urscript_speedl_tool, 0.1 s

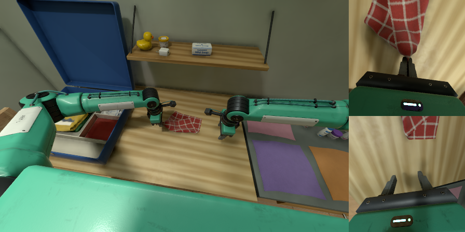R 228 545 334, 3 99 17, 15 -17 97, 60. L -76 596 411, 13 99 2, -2 3 -100, 3. Base. Head 9 52. Camera 647, 0 79 62, 100 0 0

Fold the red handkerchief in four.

speedl(in_tool([0.000, 0.000, 0.000, 0.00, 0.00, 0.00]), a=5) # right
rq_move(115) # right
speedl(in_tool([-0.108, 0.023, -0.018, -0.03, 0.02, 0.24]), a=5) # left
rq_move(255) # left
set_base([0.000, 0.000, 0.00])
set_head([0.00, 0.00])
